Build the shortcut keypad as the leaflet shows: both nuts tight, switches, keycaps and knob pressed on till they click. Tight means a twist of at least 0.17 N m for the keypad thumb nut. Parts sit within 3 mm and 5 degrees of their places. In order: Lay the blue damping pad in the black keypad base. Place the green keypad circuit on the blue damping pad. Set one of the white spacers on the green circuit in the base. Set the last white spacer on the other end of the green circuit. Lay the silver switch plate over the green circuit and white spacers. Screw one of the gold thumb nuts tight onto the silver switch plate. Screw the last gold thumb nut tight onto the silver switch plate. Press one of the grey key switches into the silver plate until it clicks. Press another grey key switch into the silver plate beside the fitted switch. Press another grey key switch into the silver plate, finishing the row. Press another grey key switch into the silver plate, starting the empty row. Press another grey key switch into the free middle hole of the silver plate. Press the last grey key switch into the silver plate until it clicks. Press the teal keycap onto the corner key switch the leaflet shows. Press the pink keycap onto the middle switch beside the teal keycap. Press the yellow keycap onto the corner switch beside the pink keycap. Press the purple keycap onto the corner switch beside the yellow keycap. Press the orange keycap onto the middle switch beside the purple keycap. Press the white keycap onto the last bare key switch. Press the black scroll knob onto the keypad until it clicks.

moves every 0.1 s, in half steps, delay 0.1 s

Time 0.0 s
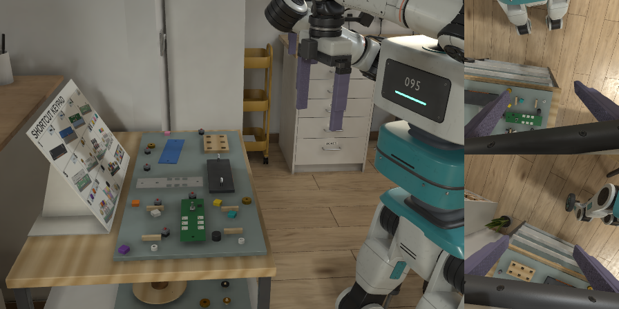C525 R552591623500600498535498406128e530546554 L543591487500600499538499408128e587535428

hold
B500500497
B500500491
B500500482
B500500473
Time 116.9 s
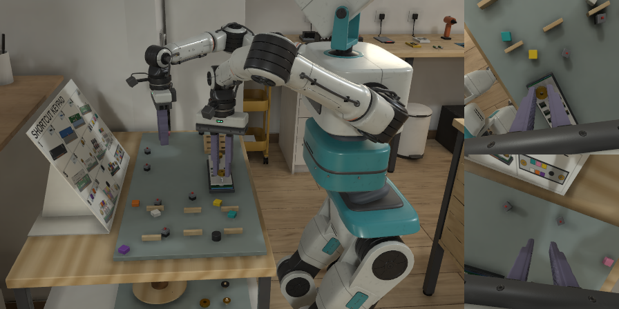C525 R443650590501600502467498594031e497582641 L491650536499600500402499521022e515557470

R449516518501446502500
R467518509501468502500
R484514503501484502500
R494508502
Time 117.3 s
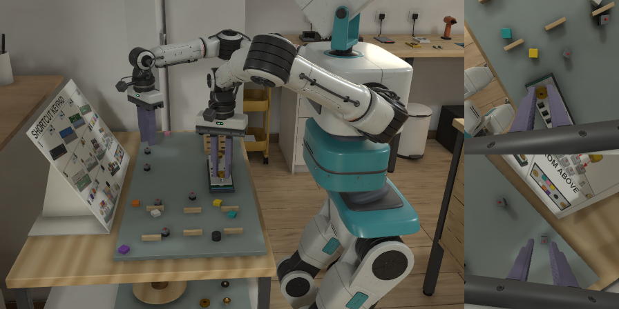C525 R432654594500600502432499573031e494586634 L491651536499600501402499519022e515558470

hold
hold
hold
L499502498
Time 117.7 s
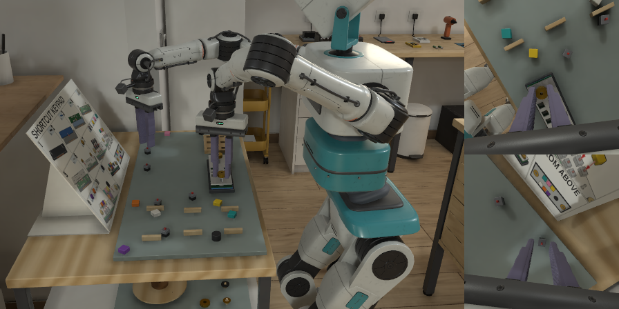C525 R431655595500600502430498571031e494586634 L491651536499600501402499519022e515558470

L499506498
L500506500
L499504503
hold
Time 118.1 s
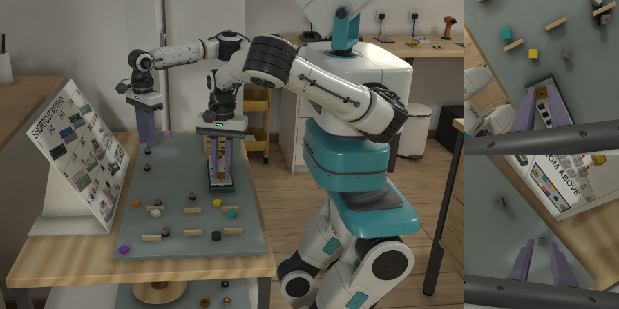C525 R431655595499600502430498571031e494586634 L490652536499600501402499519022e515558470

L497500499
hold
L501502497
hold
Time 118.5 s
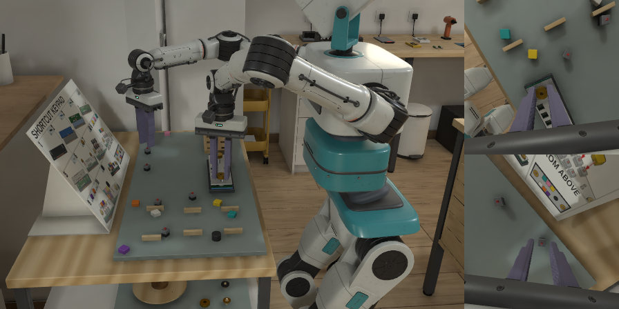C525 R431655595499600502430498571031e494586634 L490653536499600501402499519022e514558470

L503502501
hold
L499502503
L498504501
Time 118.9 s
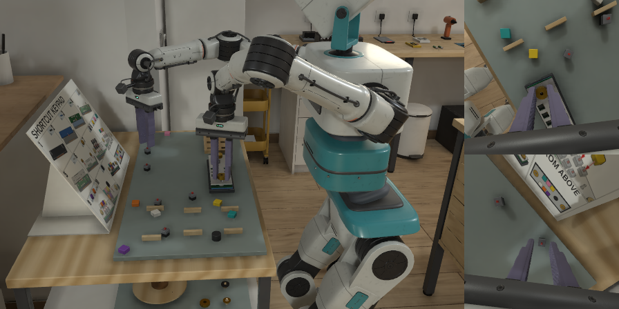C525 R431655595499600502430498571031e494586634 L491653536499600501402499519022e514558470

L499506498
hold
hold
hold
L500504500499508498500
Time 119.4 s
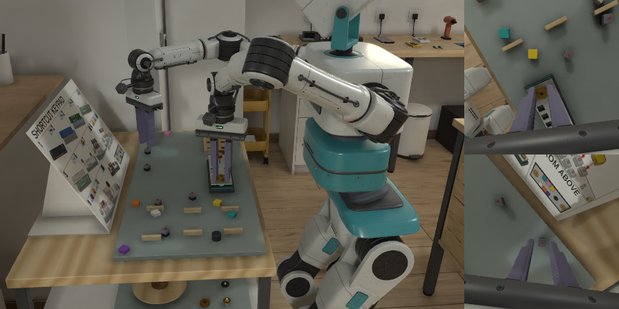C525 R431655595499600502430498571031e494586634 L490654536499600501402499519022e514559470

L500506500499526498500
L500506500500562500500
L498504501500598500500
L498504501500614500500
